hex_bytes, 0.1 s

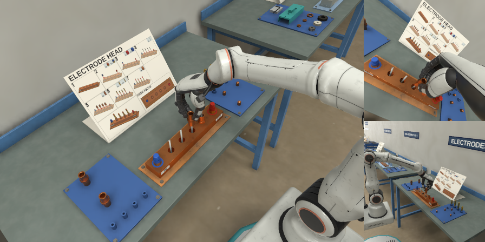R -16 701 679, -1 100 -2, -75 1 66, 15, tips 22 49 177, 34 86 178, 9 84 177, -14 60 80, -31 60 72. Base. Camera 826, -5 73 68, 100 7 0

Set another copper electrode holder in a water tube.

80080185A800800800FF5800800800800800800800800800800800800800800800800800800
